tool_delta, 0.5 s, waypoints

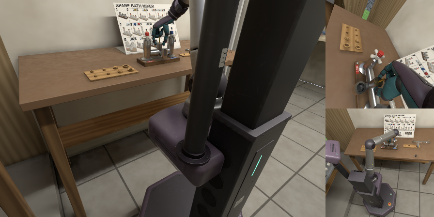R -6 211 986, 0 100 0, -100 0 10, 14, tips 13 27 125, 15 69 125, 7 45 69, -9 41 63, -22 40 57. Base. Camera 1151, 3 53 85, 100 -5 0

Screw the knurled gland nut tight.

R500500500500500500503t488499499i512500500m500500499r500500500l500500500 B500500500
